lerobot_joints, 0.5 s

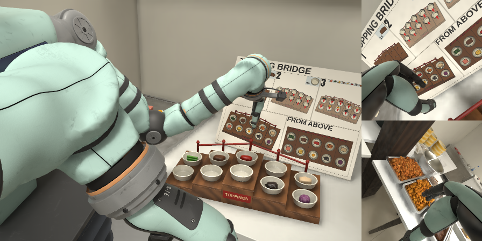R joints 80 83 -64 141 -143 94 -127, 390 -211 284, 0 0 -100, 100 0 0, 81, tips 13 -10 103, 18 89 104, 3 89 105. L joints 29 19 19 97 29 -141 107, 460 474 135, -2 0 -100, -15 -99 0, 16, tips 12 -19 104, 13 -60 105, 5 -36 62. Torso joints 325. Base. Camera 420 -430 557, -18 89 -43, 98 19 0
{"right_j1.pos": 79.5, "right_j2.pos": 83.4, "right_j3.pos": -64.3, "right_j4.pos": 141.2, "right_j5.pos": -142.8, "right_j6.pos": 93.6, "right_j7.pos": -127.1, "right_grip.pos": 100, "right_thumb_x.pos": 12.6, "right_thumb_y.pos": -10.3, "right_thumb_z.pos": 103.3, "right_index_x.pos": 17.8, "right_index_y.pos": 89.0, "right_index_z.pos": 104.3, "right_middle_x.pos": 3.4, "right_middle_y.pos": 89.5, "right_middle_z.pos": 105.3, "left_j1.pos": 29.1, "left_j2.pos": 18.7, "left_j3.pos": 19.4, "left_j4.pos": 97.0, "left_j5.pos": 28.9, "left_j6.pos": -141.0, "left_j7.pos": 106.8, "left_grip.pos": 20, "left_thumb_x.pos": 12.4, "left_thumb_y.pos": -19.2, "left_thumb_z.pos": 104.2, "left_index_x.pos": 12.8, "left_index_y.pos": -59.5, "left_index_z.pos": 105.3, "left_middle_x.pos": 5.3, "left_middle_y.pos": -36.4, "left_middle_z.pos": 62.2, "t1.pos": 325.1, "forward.pos": 0.0, "left.pos": 0.0, "turn_left.pos": 0.0}

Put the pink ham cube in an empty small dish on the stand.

{"right_j1.pos": 79.6, "right_j2.pos": 83.3, "right_j3.pos": -64.3, "right_j4.pos": 141.2, "right_j5.pos": -142.9, "right_j6.pos": 93.7, "right_j7.pos": -127.2, "right_grip.pos": 100, "right_thumb_x.pos": 12.6, "right_thumb_y.pos": -10.3, "right_thumb_z.pos": 103.3, "right_index_x.pos": 17.8, "right_index_y.pos": 89.0, "right_index_z.pos": 104.3, "right_middle_x.pos": 3.4, "right_middle_y.pos": 89.5, "right_middle_z.pos": 105.3, "left_j1.pos": 19.4, "left_j2.pos": 25.8, "left_j3.pos": 27.5, "left_j4.pos": 103.1, "left_j5.pos": 36.3, "left_j6.pos": -139.0, "left_j7.pos": 99.0, "left_grip.pos": 20, "left_thumb_x.pos": 12.6, "left_thumb_y.pos": -19.5, "left_thumb_z.pos": 104.1, "left_index_x.pos": 12.7, "left_index_y.pos": -59.5, "left_index_z.pos": 105.3, "left_middle_x.pos": 5.2, "left_middle_y.pos": -36.5, "left_middle_z.pos": 62.0, "t1.pos": 324.9, "forward.pos": 0.0, "left.pos": 0.0, "turn_left.pos": 0.0}
